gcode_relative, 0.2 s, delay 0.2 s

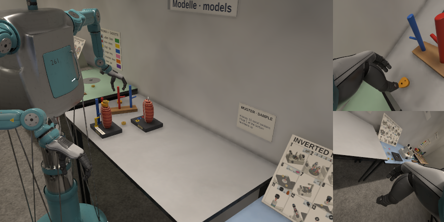R 368 -370 176, 1 0 -100, 100 0 1, 65, tips 15 7 125, 21 87 126, 4 87 125. L 92 627 104, 1 0 -100, -84 -55 -1, 47, tips 15 -16 125, 21 -78 126, 4 -78 126. Base. Camera 851 -1048 750, -22 89 -41, 97 25 0

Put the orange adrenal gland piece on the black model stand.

T1 G91 G1 X0.0 Y0.0 Z0.0 A0.0 B0.0 C0.0 S65.4
T2 G91 G1 X0.7 Y1.0 Z-14.6 A0.0 B0.0 C0.0 S46.6
